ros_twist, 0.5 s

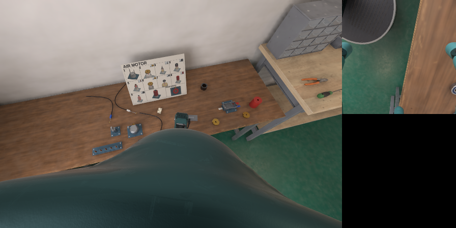R 330 -2 38, 0 0 -100, 100 0 0, 148, tips 0 -84 153, 73 42 153, -73 42 153. Base. Camera 91 9 948, 44 6 -90, 14 -99 0

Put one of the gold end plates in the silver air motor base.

twist: {linear: {x: -0.001, y: -0.020, z: 0.002}, angular: {x: 0.00, y: 0.00, z: 0.11}}
gripper: {position: 0.127}
thumb: {thumb_x: 0.000, thumb_y: 0.024, thumb_z: 0.000}
index: {index_x: -0.022, index_y: -0.013, index_z: 0.000}
middle: {middle_x: 0.022, middle_y: -0.013, middle_z: 0.000}
cmd_vel: {linear: {x: 0.000, y: 0.000}, angular: {z: 0.000}}
